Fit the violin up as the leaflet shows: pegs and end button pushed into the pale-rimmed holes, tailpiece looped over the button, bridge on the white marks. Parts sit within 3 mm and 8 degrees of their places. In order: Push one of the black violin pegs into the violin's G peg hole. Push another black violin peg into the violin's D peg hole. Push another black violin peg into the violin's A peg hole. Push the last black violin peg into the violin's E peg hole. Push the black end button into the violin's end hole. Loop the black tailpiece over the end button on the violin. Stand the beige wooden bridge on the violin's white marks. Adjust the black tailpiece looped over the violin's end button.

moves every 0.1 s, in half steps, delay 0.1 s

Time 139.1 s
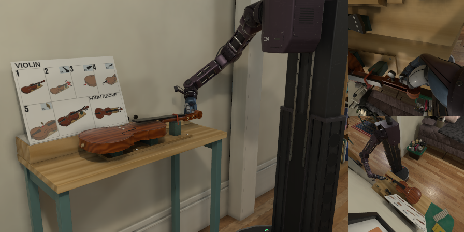C514 R515595628498506400495600506001t513532604i517547605m506546604r492536547l482535543e571526671

R495496516t500498500i499502500m500502500
R494492528503498502500t500497500i499504500m500504500
R485486536507494508500t500489499i499511499m500510499r500500501l500500501
R478478536515488514500t500489500i501512500m500511500r500497503l500499504
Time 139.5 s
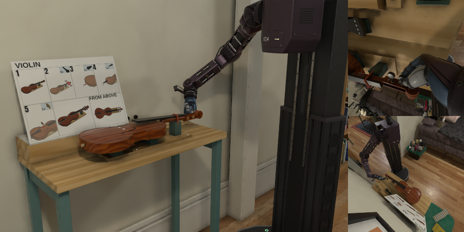C514 R514594632498507400494600507008t513529605i516551605m506550605r492536547l482535543e570525671

R466468525525480526500t500492500i501507500m500508500r500498505l500499503e477456520
R456460515538474536500i503502500r500499503l501499505
R450460507543470542500i502499500r500500502
R445462506545466544500i502499500r500500502l501499503
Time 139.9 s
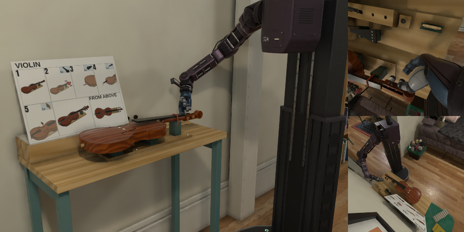C514 R508589637509526404474594523027t513520604i518559605m506559605r492534551l482533547e566515676

R446472505545466544500l500499502
R446480505545466546500r500500502l500500501
R448488503545466546500r500500502l500500501
R449492502545466546500
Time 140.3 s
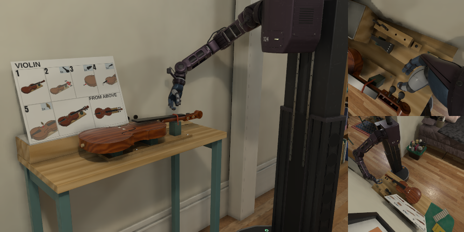C514 R499585638516552416446576537026t513520605i519559605m506559605r492534553l482533550e562509677

R450494503546466545500r500500502
R450496503546468545500
R450498503546466545500
R452498501545466546500
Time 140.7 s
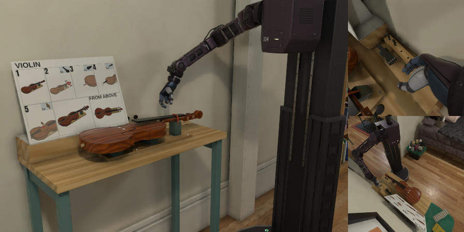C514 R489585640513579440419544540026t513520605i519559605m506559605r492534556l482533550e558506676

R453498502544468545500
R458498503542470541500
R467500500533476532500
R478500499523484522500
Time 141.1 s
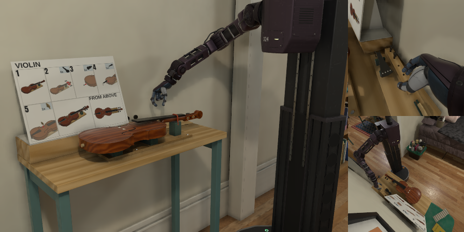C514 R480585642498594466404508528026t513520605i519559605m506559605r492534556l482533550e558511674

R490500500513492512500
hold
hold
R501500498
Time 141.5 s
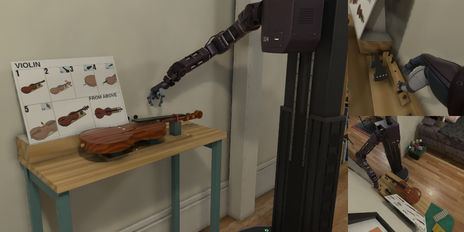C514 R476585642491597476402496520026t513520605i519559605m506559605r492534556l482533550e559515673

hold
R501496498
R501486498e500488500
R501478498e500480500
R501480498e501480498
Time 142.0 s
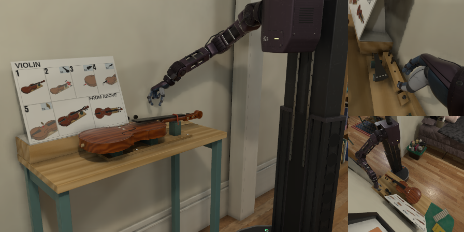C514 R476583642491597476402496520026t513520605i519559605m506559605r492534556l482533550e559513673

hold
hold
hold
hold
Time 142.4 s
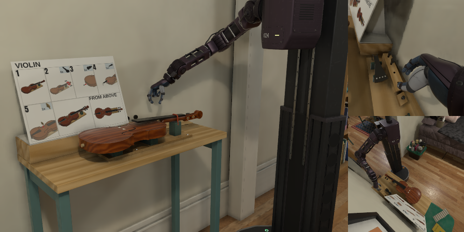C514 R476582642491597476402496521026t513520605i519559605m506559605r492534556l482533550e559512673

hold
B502503497
B507507492
R501498496 B513513486
R499498492500500500500 B520520480
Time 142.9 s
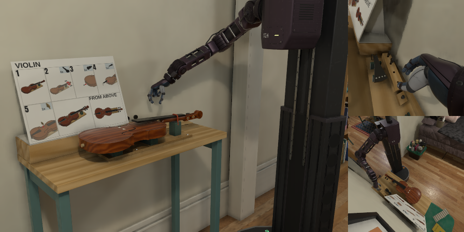C514 R477582642490597476403496523026t513520605i519559605m506559605r492534556l482533550e560512671

R498500493 B525526474
B530531468
B535535463
B540539459
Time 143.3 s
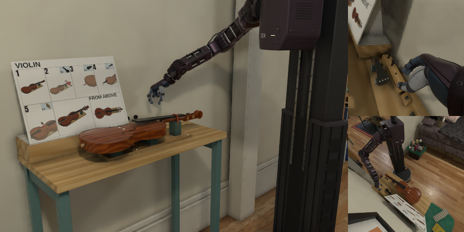C514 R476582639488596476405496530026t513520605i519559605m506559605r492534556l482533550e561512663

B544542454
B548546450
B550548448
B553550446
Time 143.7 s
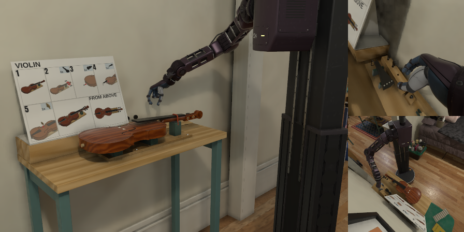C514 R475582634485596478409496542026t513520605i519559605m506559605r492534556l482533550e562512648

B553551445
B555552443
B554552444
B553551445
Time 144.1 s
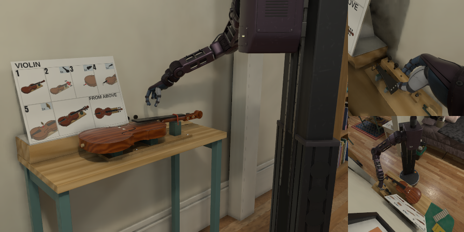C514 R473582629482596481417496556026t513520605i519559605m506559605r492534556l482533550e561512628

B552551446
B550548449
B547545451
B544542454
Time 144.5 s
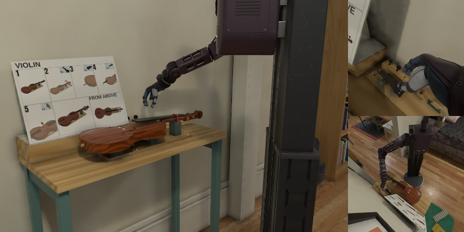C514 R469582623479596484427496568026t513520605i519559605m506559605r492534556l482533550e557512609

B540539459
B535535463
B529529469
B524524474
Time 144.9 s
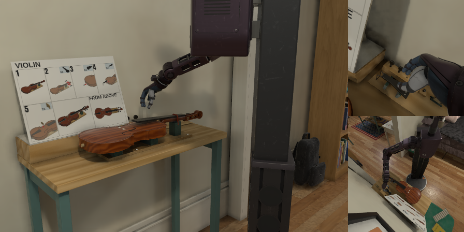C514 R466582620478597486435496576026t513520605i519559605m506559605r492534556l482533550e551512595

B519519480
B513514486
B507508492
hold
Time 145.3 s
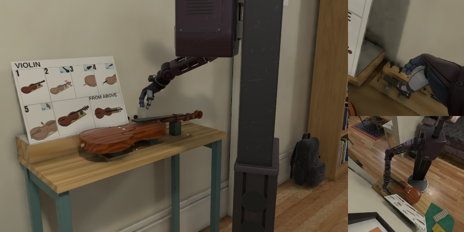C514 R465582619477597488439496579026t513520605i519559605m506559605r492534556l482533550e548512589

hold
hold
hold
hold
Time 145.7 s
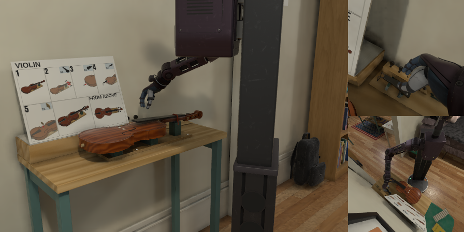C514 R466582619477596488439496579026t513520605i519559605m506559605r492534556l482533550e548512588

R491504506t500503500i500497500m500496500
R485510516t501509498m499497499r500500499l500500499
R474520531t500503500m500497500l501500500
R466526539500502500500t501511497i500496499m500496499l500500499
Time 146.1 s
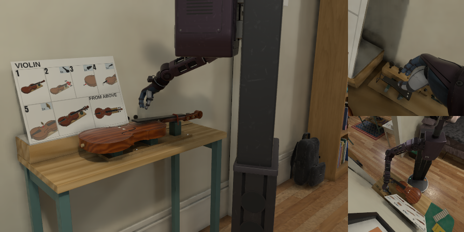C514 R463584622477596487439496579018t513525604i519556605m505556604r492534555l482533550e545514588

R460528543t499498501i501500500m500499501l500500501
R460530543t500508498i500496499m500497499l500500499
R465532536t499494502i500501501m500501501r500500501l500500501
R472534527
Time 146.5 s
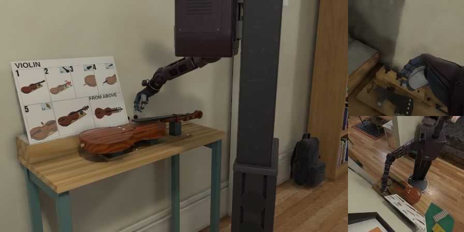C514 R457590629477596487440496580012t513529603i520553604m505554604r492534555l482533550e536518588

R480534513t500494501
R486532502
R492524497501502498500
R496516495
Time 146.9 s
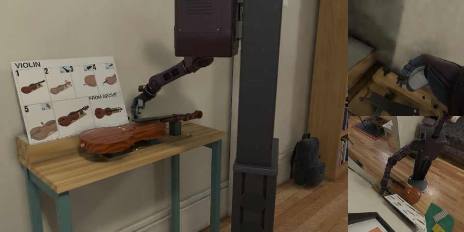C514 R453597632477597487440496580019t513523604i520555605m505555605r492534556l482533550e525523585

hold
hold
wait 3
R501498496
hold
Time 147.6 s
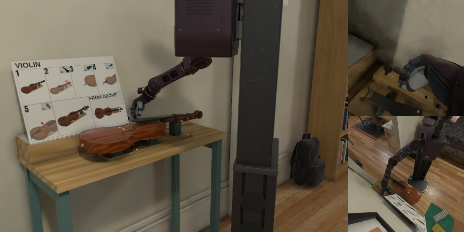C514 R452598632477597488440496580019t513523604i520555605m505555605r492534556l482533551e524524584

R502498497
hold
hold
hold
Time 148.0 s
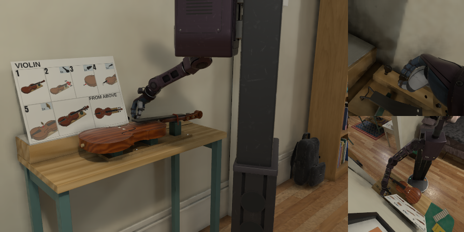C514 R453598632477597488440496580019t513523604i520555605m505555605r492534556l482533551e525524584

Rt500505500i500495500m500495500
hold
Ri500494500m500495500
Rt500504500i500494500m500495500
Rt500504500i500494500m500495500
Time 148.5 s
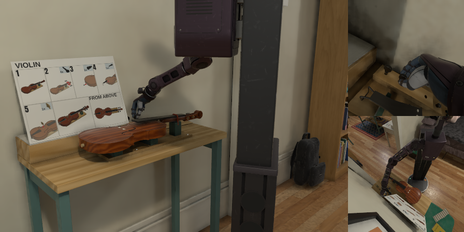C514 R453598632477597488440496580009t513528604i520550606m505550605r492534556l482533551e525524584

Ri500494500m500495500
Rt500501499i500498499m500499499
Rt500507497i499496498m499497498r500500499l500500499
Rt501514495i498494497m499495497r500500497l500500498
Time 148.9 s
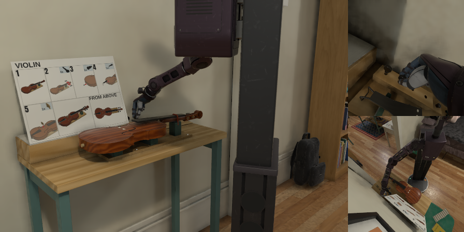C514 R453598632477597488440496580005t513528604i520546606m505547605r492534556l482533550e525524584

Rt502517494i498493497m499493497l501500498
Rl501500498
Ri499492497r500500498l501500498
Rr500500498
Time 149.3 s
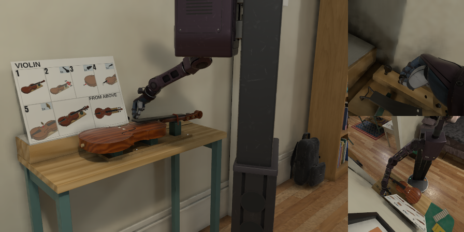C514 R453598632477597488440496580003t512530604i519546606m505547605r492533553l483533548e525524584

Rm500493496r500500498l500500498
R501492496
R501480496r500500498l500500498
R501466496
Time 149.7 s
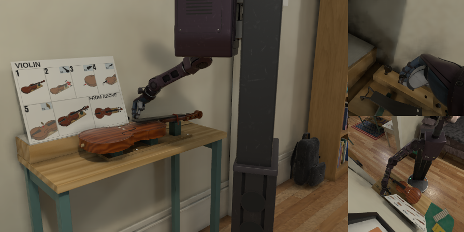C514 R453597632477597488440496580003t513530604i520545605m505547605r492533551l482533546e525524584

R501454496r500500498l500501498
R506448495502494497500
R516448489508486489500
R530450483517474480500r499501499l500501499
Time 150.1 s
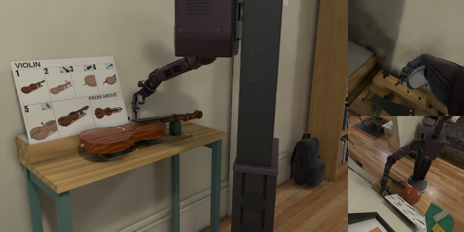C514 R454588631480597489438496578003t513530604i521545605m505547605r492533549l482534544e531518588

R545448476524462471500
R556450472529452462500
R561454468531446458500
R560464467532444457500i497492496r500501499l500501499
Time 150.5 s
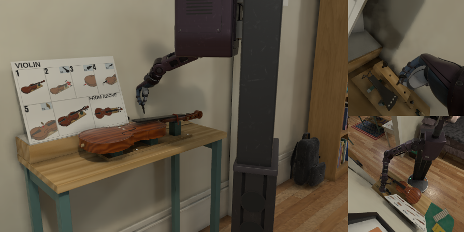C514 R463580628500600502421498561003t513530604i521545605m505547605r491534548l482535543e538509592

R560472467532444457500
R560478467532446457500
R561482468532446457500
R561482468534446458500
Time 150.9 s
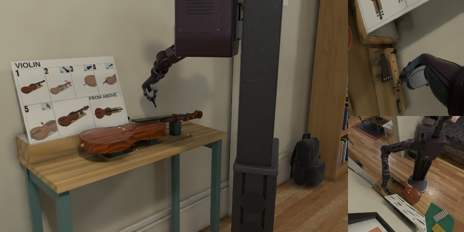C514 R474574623521594528405512530003t513530604i519546605m505546605r492535547l482536543e543496595

R561484468534446455500
R561484468534446455500
R562488467532446457500
R568492466534446458500
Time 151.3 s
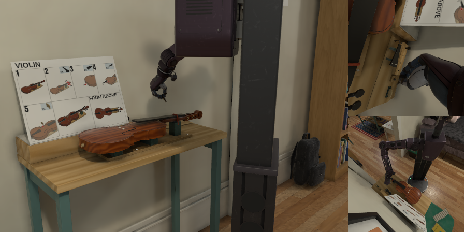C514 R488570618530574560408539499003t513530604i519546605m505546605r492535547l482536543e546484596

R575498464534446458500
R580506460534448458500
R583512460532448457500
R583514460532448457500
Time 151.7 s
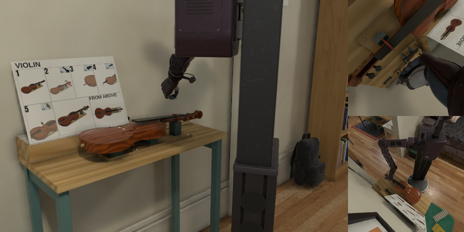C514 R501570613523553581423561482003t513530604i519546605m505546604r492535547l482536543e547479596

R586512459534446458500
R586514459534446458500
R586516459534446458500
R581522466535448456500
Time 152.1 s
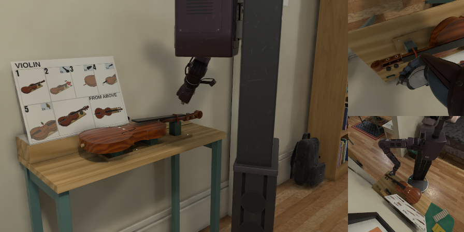C514 R516572606503530595451583475003t513530604i519546605m505546604r492535547l482536543e548481596

R573534470534448458500
R561548478534448458500
R550560483533448460500
R538568489530454463500
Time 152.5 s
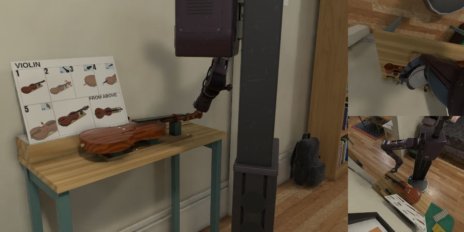C514 R528578601475511596483597484003t513530604i519546605m505546604r492535547l482536543e552491594

R525572494524464471500
R510568500514478481500
R498556506506490489500
R490536510501496496500
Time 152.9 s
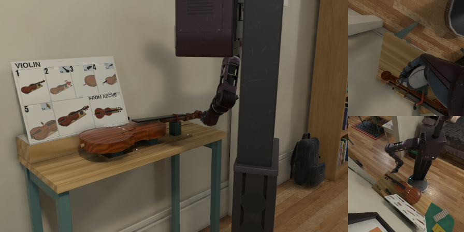C514 R532591600456504589502600497003t513530604i519546605m505546604r492535547l482536543e557505588

R488520509i499492497m500494498r500501500
R491508506
hold
hold
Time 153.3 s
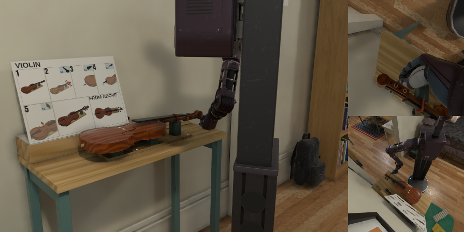C514 R531595602455504589503600497003t513530604i519546605m506547605r492536547l482536542e557509586

R498498499
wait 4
R497500500
hold
hold
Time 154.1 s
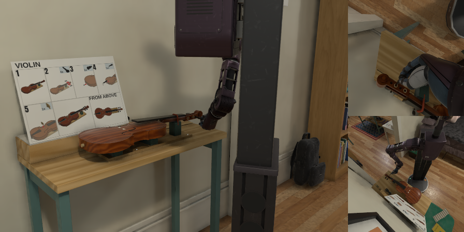C514 R531595602455504589503600497003t513530604i519546605m506547605r492536547l482536542e557509586

hold
R497500500499498502500
R497500500498496503500m499493496
R495502504496494505500
R494500505495494506500
